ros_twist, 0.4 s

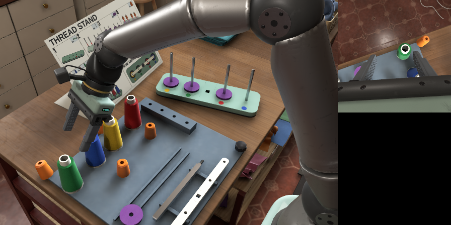R 571 170 209, 14 52 -84, 97 -25 0, 72. Base. Camera 102 459 762, 42 -60 -68, -81 -59 1

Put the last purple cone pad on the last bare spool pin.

twist: {linear: {x: 0.000, y: 0.000, z: 0.000}, angular: {x: 0.00, y: 0.00, z: 0.00}}
gripper: {position: 0.072}
cmd_vel: {linear: {x: -0.003, y: 0.207}, angular: {z: 0.000}}
